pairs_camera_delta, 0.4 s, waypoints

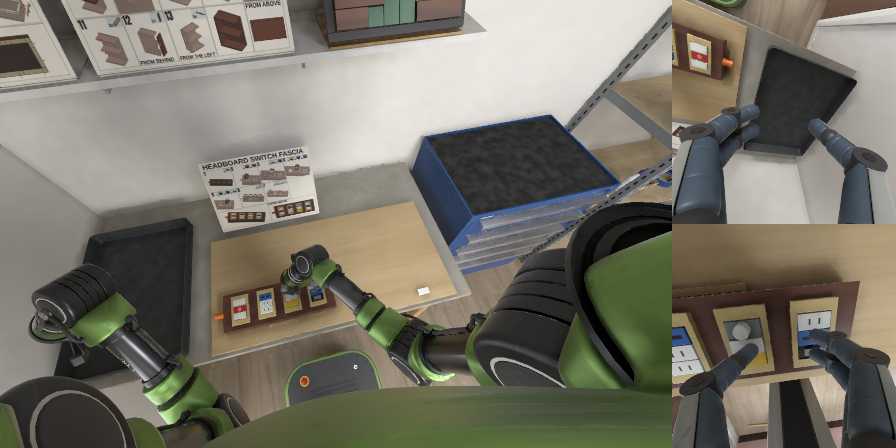R -116 228 932, 9 49 86, 97 -25 5, 56, tips 0 -37 146, 12 35 147, -12 35 147. L -523 227 599, -22 41 89, -87 34 -37, 55, tips 0 37 146, 12 -35 147, -12 -35 147. Base. Head -14 59. Camera 1009, 0 -51 -86

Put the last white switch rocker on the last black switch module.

R: position x=+150 y=-68 z=+31 rotation rx=+3.1 ry=-2.4 rz=+1.9 grip=-1 thumb thumb_x=+0 thumb_y=+1 thumb_z=+0 index index_x=+0 index_y=+0 index_z=+0 middle middle_x=+0 middle_y=+0 middle_z=+0 | L: position x=+1 y=+0 z=-1 rotation rx=+0.0 ry=-0.1 rz=+0.0 grip=+1 thumb thumb_x=+0 thumb_y=+0 thumb_z=+0 index index_x=+0 index_y=-1 index_z=+0 middle middle_x=+0 middle_y=+0 middle_z=+0 | base forward=+0 left=+0 turn_left=+0.0 | head pan=+0.2 tilt=+0.0
